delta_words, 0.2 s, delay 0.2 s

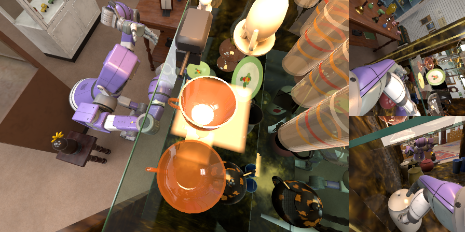R 105 810 592, 40 66 63, 85 0 -53, 33, tips 15 13 124, 15 80 126, 6 43 74, -10 40 66. L -145 585 620, 51 0 -86, -79 -41 -46, 96, tips 15 12 123, 21 -106 124, 4 -106 125, -13 -107 122. Camera 1726, -1 93 36, 100 2 0

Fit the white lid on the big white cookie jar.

R left 19 down 3 away 3 ccw 3t500500500m500501499r500500500 L right 0 tipaway 0
